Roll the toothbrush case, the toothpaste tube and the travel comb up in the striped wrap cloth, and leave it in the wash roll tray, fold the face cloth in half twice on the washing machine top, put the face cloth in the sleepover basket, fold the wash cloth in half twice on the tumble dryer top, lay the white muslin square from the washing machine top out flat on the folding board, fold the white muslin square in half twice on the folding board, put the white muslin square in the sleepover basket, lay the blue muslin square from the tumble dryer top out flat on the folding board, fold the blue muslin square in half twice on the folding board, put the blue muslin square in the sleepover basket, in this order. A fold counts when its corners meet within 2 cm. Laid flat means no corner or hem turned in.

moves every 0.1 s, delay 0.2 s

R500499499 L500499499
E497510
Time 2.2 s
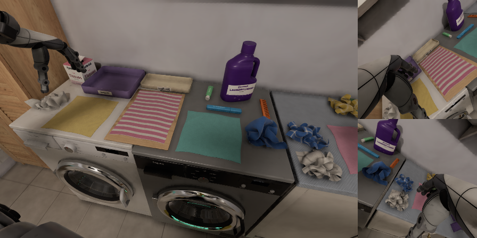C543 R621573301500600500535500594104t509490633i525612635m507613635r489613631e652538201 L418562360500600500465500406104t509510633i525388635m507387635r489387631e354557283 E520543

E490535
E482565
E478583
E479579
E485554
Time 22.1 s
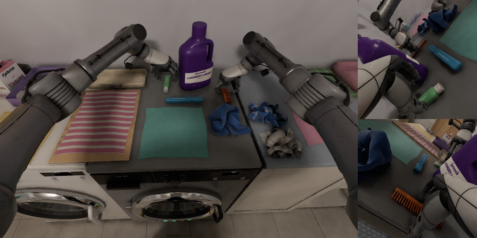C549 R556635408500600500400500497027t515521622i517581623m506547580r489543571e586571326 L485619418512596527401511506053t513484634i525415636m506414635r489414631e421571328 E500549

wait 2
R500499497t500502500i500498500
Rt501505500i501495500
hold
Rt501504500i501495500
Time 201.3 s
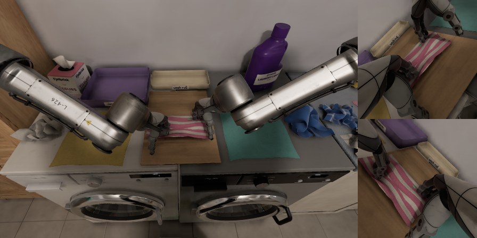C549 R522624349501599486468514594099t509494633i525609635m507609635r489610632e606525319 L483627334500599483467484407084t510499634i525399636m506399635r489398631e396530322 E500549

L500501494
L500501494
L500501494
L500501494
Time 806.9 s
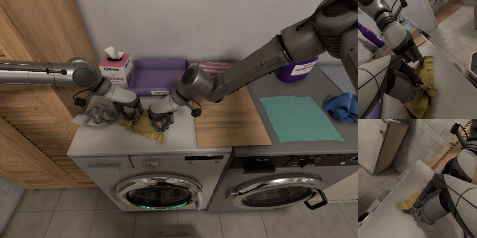C549 R484626348494600500400494495000t517543633i518558634m507548568r489546560e579526330 L456622356500600500400500494000t518453632i525440636m506441635r489445632e371537303 E500549

R504496500t501512496 Lt501486494
Rt501512495 Lt501486494
Rt501512495 Lt501486494
R501500499t501512495 Lt501486494
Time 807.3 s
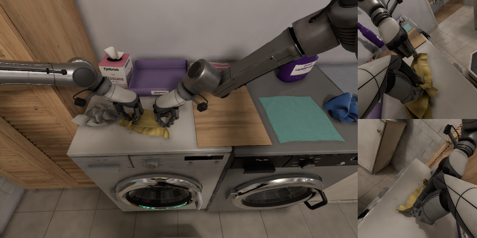C549 R488622350495600500400495498000t517543633i518559634m507548568r489546560e581523328 L456622356500600500400500494000t518453632i525440636m506441635r489445632e371537303 E500549

Rt501512496 Lt501486494
Rt501512496 Lt501486494
Rt501512496 Lt501486494
Rt501512495 Lt501486494
Rt501512495 Lt501486494
Rt501512495 Lt501486494
Rt501512496 Lt501486494
Rt501512496 Lt501486494
Rt501512496 Lt501486494
Rt501512495 Lt501486494
Rt501512495 Lt501486494
Rt501512495 Lt501486494
Rt501512496 Lt501486494
Rt501512496 Lt501486494
Rt501512496 Lt501486494
Rt501512495 Lt501486494
Rt501512495i502487495 Lt501486494
Rt501512495 Lt501486494
Rt501512496 Lt501486494
Rt501512496 Lt501486494
Rt501512496 Lt501486494
Rt501512495 Lt501486494
Rt501512495 Lt501486494
Rt501512495 Lt501486494
Rt501512496 Lt501486494
Rt501512496 Lt501486494
Rt501512496 Lt501486494
Rt501512495 Lt501486494
Rt501512495 Lt501486494
Rt501512495 Lt501486494
Rt501513496 Lt501486494
Rt501513496 Lt501486494
Rt501513495 Lt501486494
Rt501513495i503486495 Lt501486494
Rt501513495 Lt501486494
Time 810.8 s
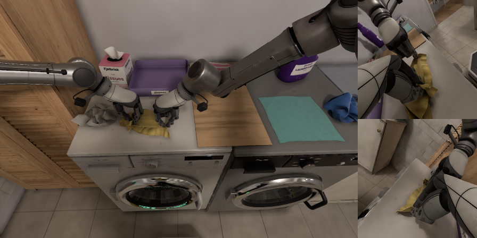C549 R488623350495600500400495497000t517544633i518559634m507548568r489546560e581523328 L456622356500600500400500494000t518453632i525440636m506441635r489445632e371537303 E500549

Rt501513495 Lt501486494
Rt501513495i501485494 Lt501486494
Rt501513495 Lt501486494
Rt501513495 Lt501486494
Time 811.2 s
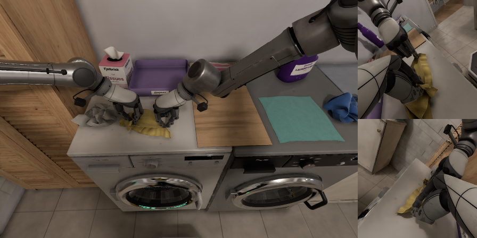C549 R488623350495600500400495497000t517544633i519559635m507548568r489546560e581523328 L456622356500600500400500494000t518453632i525440636m506441635r489445632e371537303 E500549

Rt501513495 Lt501486494
Rt501513495 Lt501486494
Rt501513495 Lt501486494
Rt501513495 Lt501486494
Rt501513495 Lt501486494
Rt501513495 Lt501486494
Rt501513495 Lt501486494
Rt501513495 Lt501486494
Rt501513495 Lt501486494
Rt501513495 Lt501486494
Rt501513495 Lt501486494
Rt501513495 Lt501486494
Rt501513495 Lt501486494
Rt501513495 Lt501486494
Rt501513495 Lt501486494
Rt501513495 Lt501486494
Rt501513495 Lt501486494
R501497499t501513495 L501497499t501486494
R503486502500501500500t501513495 L502486499t501486494
R505472505500503500500t501513495 L504472498t501486494
R505464506500503500500t501513495 L505464497t501486494
